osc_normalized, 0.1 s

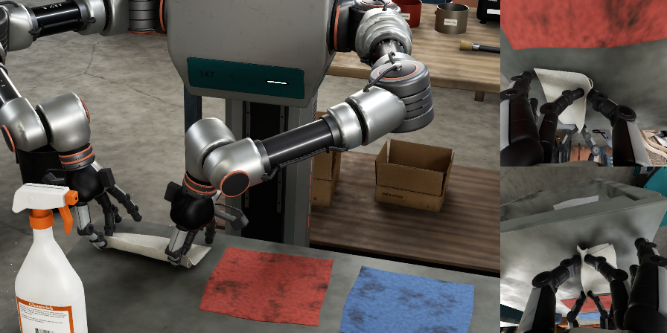R 575 -137 804, 3 27 -96, -99 11 0, 1, tips 0 -11 145, 23 82 143, 0 8 147, -23 82 143. L 591 14 804, -3 -27 -96, 99 -11 0, 1, tips 0 12 145, 23 -82 143, 0 -6 147, -23 -82 143. Camera 1758 457 1604, -86 -23 -45, -27 96 1

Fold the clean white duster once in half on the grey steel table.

[0.021, 0.000, 0.022, 0.000, 0.000, 0.000, 0.00, 0.000, -0.037, -0.006, 0.000, 0.020, -0.020, 0.000, 0.056, -0.007, 0.000, 0.020, -0.020, 0.020, -0.006, 0.020, 0.000, 0.000, 0.000, 0.00, 0.000, 0.036, -0.002, 0.000, -0.027, -0.020, 0.000, -0.048, -0.002, 0.000, -0.027, -0.020]
